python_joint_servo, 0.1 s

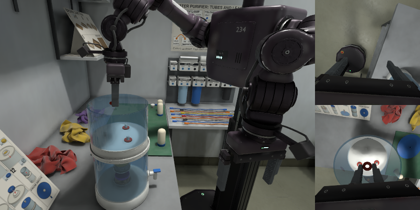R joints 120 7 -124 76 -67 33 -6, 567 -53 1123, 5 -1 -100, -29 -96 0, 25. L joints 124 67 -135 123 -72 4 -147, 382 300 1018, 0 -1 -100, 94 -33 0, 110. Torso joints 827. Base. Camera 726 469 1322, -48 -80 -36, -86 50 3
right.servo_j([2.097, 0.128, -2.169, 1.328, -1.177, 0.579, -0.113])
right.gripper.move(0.025)
left.servo_j([2.161, 1.161, -2.353, 2.149, -1.254, 0.066, -2.573])
left.gripper.move(0.110)
torso.move(0.827)
base.move(0.000, 0.000, 0.000)

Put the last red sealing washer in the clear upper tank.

right.servo_j([2.010, 0.092, -2.218, 1.220, -1.130, 0.559, -0.157])
right.gripper.move(0.020)
